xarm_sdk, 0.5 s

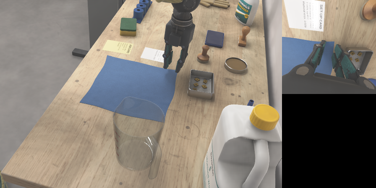R 934 -405 45, -1 -1 -100, 57 -82 0, 30. Camera 391 -1044 646, 41 62 -67, 87 -49 7
arm.set_servo_cartesian([934.0, -404.5, 45.1, 179.8, 0.6, 34.9])
arm.set_gripper_position(229)

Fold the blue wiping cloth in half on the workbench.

arm.set_servo_cartesian([934.6, -403.8, 7.3, 179.8, 0.6, 35.4])
arm.set_gripper_position(166)
